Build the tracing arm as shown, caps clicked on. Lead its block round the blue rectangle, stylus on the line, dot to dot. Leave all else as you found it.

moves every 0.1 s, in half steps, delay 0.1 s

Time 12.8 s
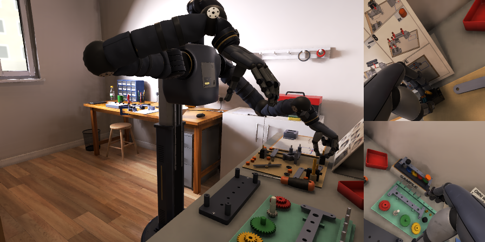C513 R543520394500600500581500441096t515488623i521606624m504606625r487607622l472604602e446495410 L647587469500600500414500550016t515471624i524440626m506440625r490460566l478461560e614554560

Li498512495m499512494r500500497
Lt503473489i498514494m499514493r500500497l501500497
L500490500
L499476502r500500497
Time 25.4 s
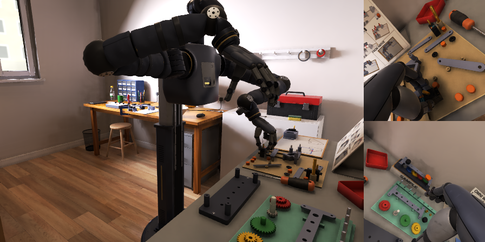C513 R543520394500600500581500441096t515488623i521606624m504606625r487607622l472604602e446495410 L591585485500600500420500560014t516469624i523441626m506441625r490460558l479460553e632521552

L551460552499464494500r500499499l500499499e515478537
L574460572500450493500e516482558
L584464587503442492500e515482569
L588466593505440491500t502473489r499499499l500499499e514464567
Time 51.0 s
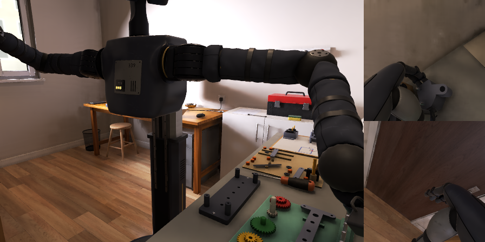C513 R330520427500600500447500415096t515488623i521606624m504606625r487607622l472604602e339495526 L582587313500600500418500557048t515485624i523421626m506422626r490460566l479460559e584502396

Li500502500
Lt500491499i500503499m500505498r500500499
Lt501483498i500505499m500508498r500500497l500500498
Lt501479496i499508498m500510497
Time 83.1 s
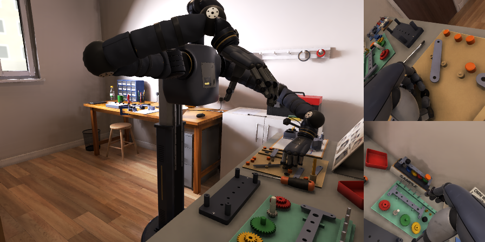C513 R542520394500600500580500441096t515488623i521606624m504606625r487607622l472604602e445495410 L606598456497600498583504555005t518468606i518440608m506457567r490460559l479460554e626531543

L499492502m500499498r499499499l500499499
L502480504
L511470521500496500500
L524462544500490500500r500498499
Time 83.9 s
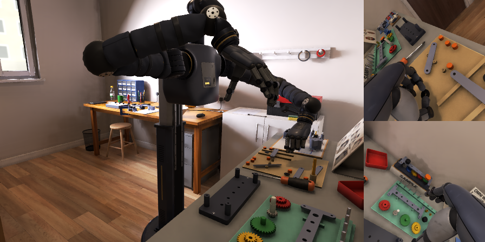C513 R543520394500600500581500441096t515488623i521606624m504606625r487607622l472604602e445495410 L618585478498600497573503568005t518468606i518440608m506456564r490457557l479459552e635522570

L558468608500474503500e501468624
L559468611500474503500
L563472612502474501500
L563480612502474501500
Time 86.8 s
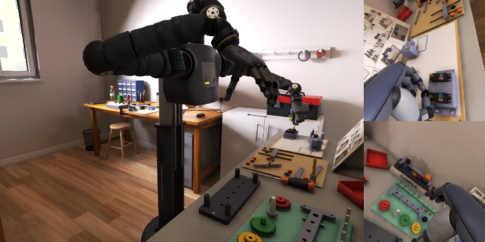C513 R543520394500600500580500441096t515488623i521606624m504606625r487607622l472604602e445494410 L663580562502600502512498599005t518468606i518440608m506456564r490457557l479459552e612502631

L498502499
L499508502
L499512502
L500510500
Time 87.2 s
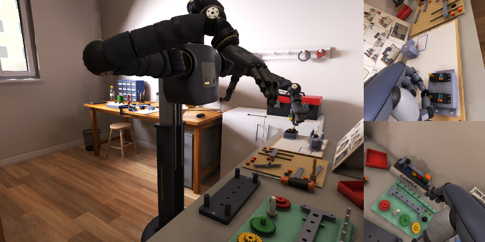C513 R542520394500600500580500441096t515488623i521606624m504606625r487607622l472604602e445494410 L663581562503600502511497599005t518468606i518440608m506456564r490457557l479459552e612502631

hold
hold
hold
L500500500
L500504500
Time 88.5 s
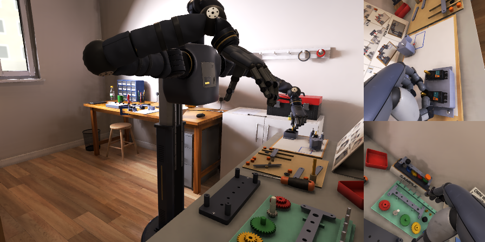C513 R543520394500600500580500441096t515488623i521606624m504606625r487607622l472604602e445494410 L663585562502600502511497599005t518468606i518440608m506456564r490457557l479459552e613503630

Lt500499499i500502499
Lt500499500i500501500
Lt500502500i500498500
Lt500504501i500497500
Lt500505500i500495499
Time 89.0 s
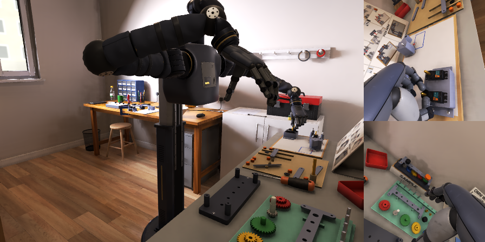C513 R543520394500600500580500441096t515488623i521606624m504606625r487607622l472604602e445494410 L663585562503600502511497599006t518469607i518439608m506456564r490457557l479459552e613503630

Lt499507500i499493500m500500502r500500502l500500502
Lt499503500m500501506r500502504
Lm500501507r500500504l500502505
Lt500499500m500500506r500502505
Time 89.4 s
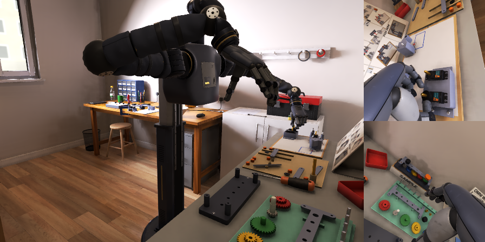C513 R543520394500600500580500441096t515488623i521606624m504606625r487607622l472604602e445494410 L663585562503600502511497599015t517475607i517432608m506457569r490459561l478460555e613503630

Lm500500504r500501505l500501504
L500494500m500500503
L500482500l501500502
L493472490r500500501
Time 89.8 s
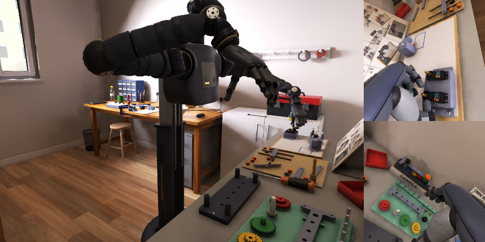C513 R543520394500600500580500441096t515488623i521606624m504606625r487607622l472604602e445494410 L663583562503600502512497599015t517474607i517432608m506457574r490460565l478461559e613503630

L481466473
L465468448499498502500
L449478418499496502500
L440488398499494502500
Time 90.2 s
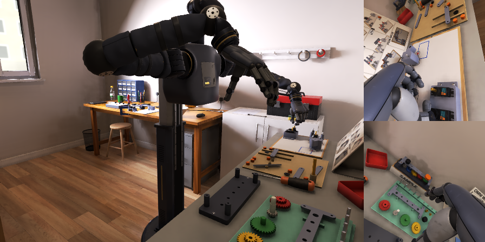C513 R543520394500600500580500441096t515488623i521606624m504606625r487607622l472604602e445494410 L658577553502600502510498599015t517474607i517432608m506457574r490460566l479461559e612502631

L440494391e531516466
L441496389497496500500e536520457
L441494386497494500500e540520448
L437496388497494500500
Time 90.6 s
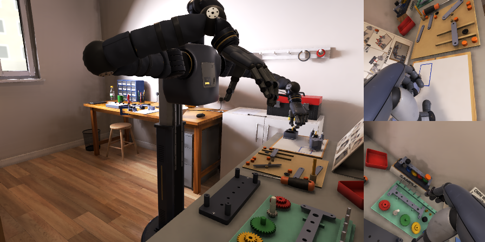C513 R543520394500600500580500441096t515488623i521606624m504606625r487607622l472604602e445495410 L643576525501600501506499600015t517474607i517432608m506457574r490460566l479461559e621507621

L437496391497496500500
L436502393499496502500
L437504388499494502500
L440508388497494500500
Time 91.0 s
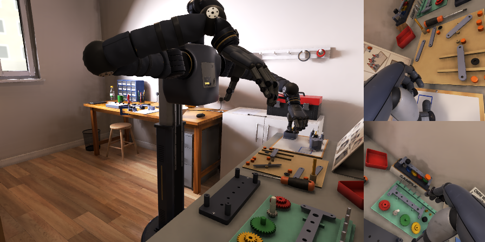C513 R543520394500600500580500441096t515488623i521606624m504606625r487607622l472604602e445495410 L631576504501600500504500600015t517474607i517432608m506457574r490460566l479461559e628512608

L440512391497494500500
L437514391497494500500e517536389
L436514390497496500500
L438516387497496500500
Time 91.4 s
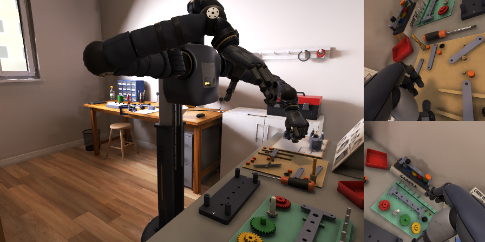C513 R543520394500600500580500441096t515488623i521606624m504606625r487607622l472604602e445495410 L617579479500600499500501600015t517474607i517432608m506457574r490460566l479461559e634520585

L441516384497494500500
L444516386
L446518390498496499500e466524383
L452530405498496499500e463522404
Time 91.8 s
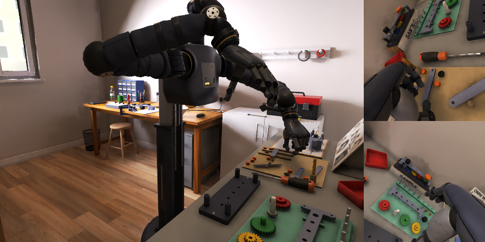C513 R543520394500600500580500441096t515488623i521606624m504606625r487607622l472604602e445495410 L603583450500600498496502600015t517474607i517432608m506457574r490460566l479461559e629530551

L464544432497496500500
L480552464
L496546489
L505532504498500499500
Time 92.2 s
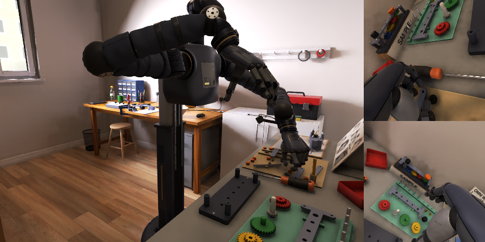C513 R542520393500600500580500441096t515488623i521606624m504606625r487607622l472604602e445495410 L598592440500600497494503600015t517474607i517432608m506457574r490460566l479461559e624534541

L502514504
L502504501
hold
hold
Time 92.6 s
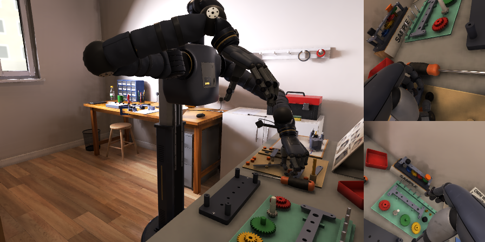C513 R542520394500600500580500441096t515488623i521606624m504606625r487607622l472604602e445495410 L598595440500600497494503600015t517474607i517432608m506457574r490460566l479461559e622537542

L499510504
L500518507
L498518506
L498512503
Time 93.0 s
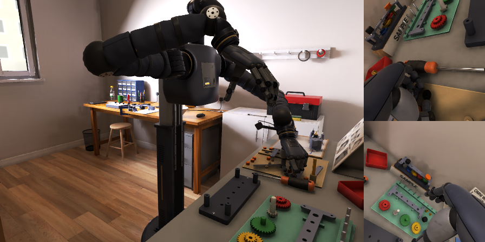C513 R543520394500600500580500441096t515488623i521606624m504606625r487607622l472604602e445495410 L598598441500600497494503600015t517474607i517432608m506457574r490460566l479461559e622538542

hold
hold
Lt500496500i500505500
L500502500t500495500
Li500505500
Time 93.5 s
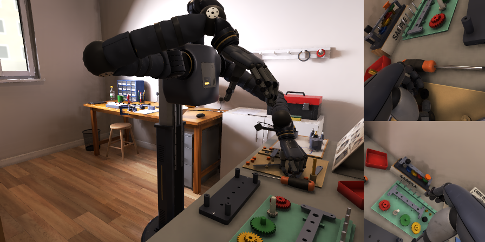C513 R542520394500600500580500441096t515488623i521606624m504606625r487607622l472604602e445495410 L598598441500600497494503600014t517474606i517433608m506457574r490460566l479461559e622538543

Li501505500
Li501505500
L500502500t501499500i501505500
Lt500501499i500501499
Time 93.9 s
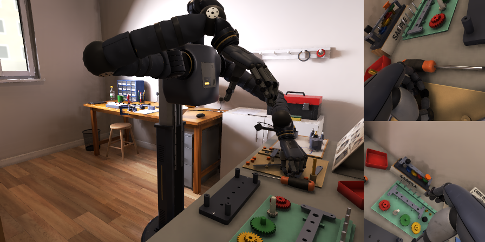C513 R542520394500600500580500441096t515488623i521606624m504606625r487607622l472604602e445495410 L598598441500600497494503600007t517469606i518439608m506457574r490460566l479461559e622538543

Lt501498498i500502498m500500497r500500497l500500498
hold
Lt501496499i501504499m500500497r500500497l501500497
Lm500500497r500500497l501499497
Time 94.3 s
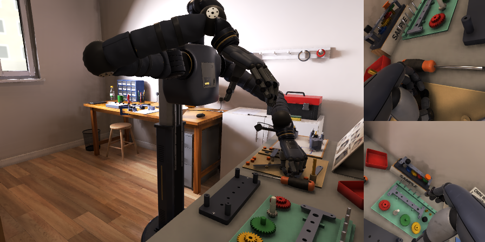C513 R542520394500600500580500441096t515488623i521606624m504606625r487607622l472604602e445495410 L598598441500600497494503600006t518469605i518439607m507457571r490460563l479461558e622538543

L500498500t500498500m500500497r500500497
L500490500m500500497r500500497l500500498
L500476500m500500497r500500497l500500498
L500454503t500497499i500505498m500500497
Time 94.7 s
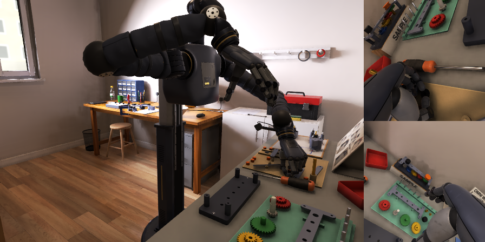C513 R543520394500600500580500441096t515488623i521606624m504606625r487607622l472604602e445495410 L598597441500600497494503600005t518468606i519440608m507457568r490460560l479460555e622537543

L507438510
L525438542m500499498r500499499l500499499
L546446575e543464576
L558460598e542464600
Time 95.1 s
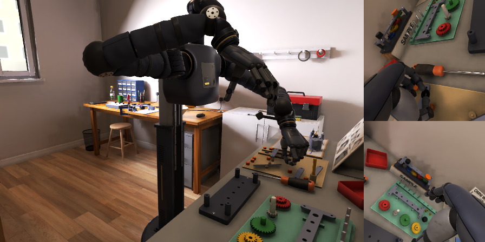C513 R542520393500600500580500441096t515488623i521606624m504606625r487607622l472604602e445495410 L600586445500600497494503600005t518468607i518440608m507456565r490460559l479460553e626533547

L564472607r499499499l500499499e533466614
L563478612e523466621
L561480615e513462624
L558480615
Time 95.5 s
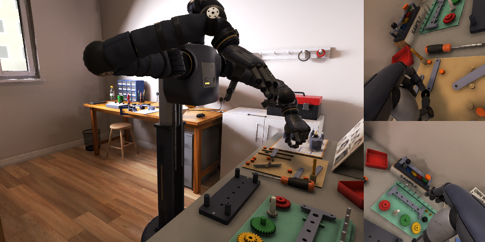C513 R543520394500600500581500441096t515488623i521606624m504606625r487607622l472604602e445495410 L615578471501600496494504600005t518468607i518441608m507456565r490458558l478459552e634523578

L555480615
L555482615
L557488612
L562494613
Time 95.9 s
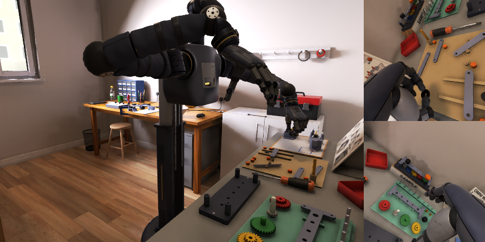C513 R543520394500600500580500441096t515488623i521606624m504606625r487607622l472604602e445495410 L625574494501600496494504600005t518468607i518441608m507456565r490458557l478459552e631517599

L565498616
L561498618
L557496617
L557502612
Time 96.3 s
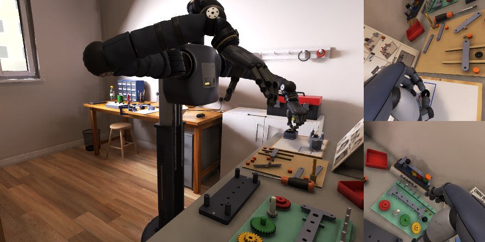C513 R543520394500600500580500441096t515488623i521606624m504606625r487607622l472604602e445495410 L640573523500600496494504600005t518468607i518441608m507456565r490458557l478459552e618506625

L560510609
L557510599
L550510586
L534518561
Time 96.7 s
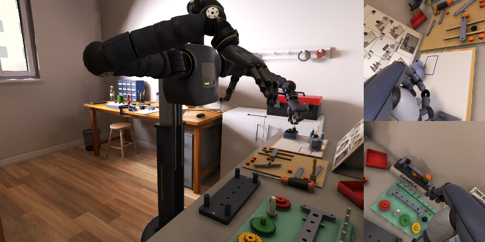C513 R543520394500600500580500441096t515488623i521606624m504606625r487607622l472604602e445495410 L652574546500600496494504600005t518468607i518440608m507456565r490458557l478459552e610500633

L519524537
L507524518
L502518504
L500510500
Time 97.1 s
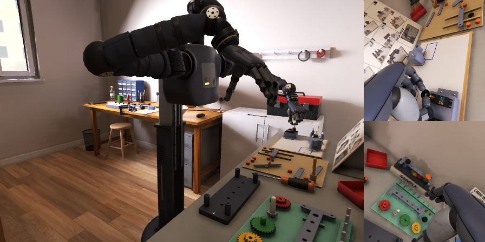C513 R543520394500600500580500441096t515488623i521606624m504606625r487607622l472604602e445495410 L656579553500600497494503600005t518468607i518440608m507456565r490458557l478459552e610500633

hold
hold
hold
L500502497507502498500
L501502496512502497500
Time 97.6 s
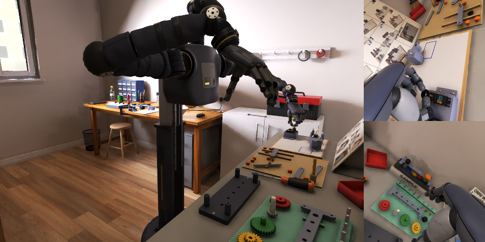C513 R543520394500600500580500441096t515488623i521606624m504606625r487607622l472604602e445495410 L656580553500600497494503600005t518468607i518440608m507456565r490458557l478459552e610500633

L501506496510500497500
L501508498t499497498r500499500
L500506500
hold
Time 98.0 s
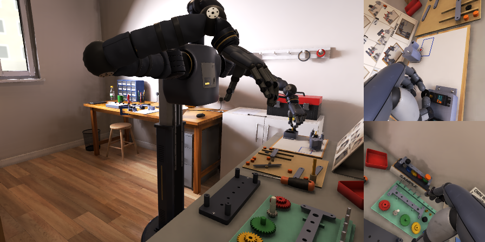C513 R543520394500600500580500441096t515488623i521606624m504606625r487607622l472604602e445495410 L656581553502600503495497600005t518468607i518440608m507456565r490458557l478459552e611501632

hold
L500494500
L500490500
L500492500
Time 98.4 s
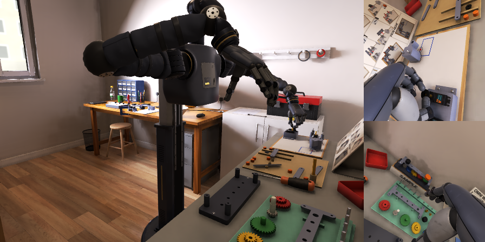C513 R543520394500600500580500441096t515488623i521606624m504606625r487607622l472604602e445495410 L656581553502600503495497600005t518468607i518440608m507456565r490457557l478459552e611501632

hold
hold
hold
L500500500499500502500
L499500502
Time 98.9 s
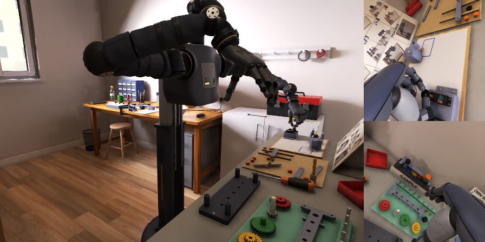C513 R543520394500600500580500441096t515488623i521606624m504606625r487607622l472604602e445495410 L656580553502600503495497600005t518468607i518440608m507456565r490457557l478459552e611501632

L499506502
L499510502
hold
hold
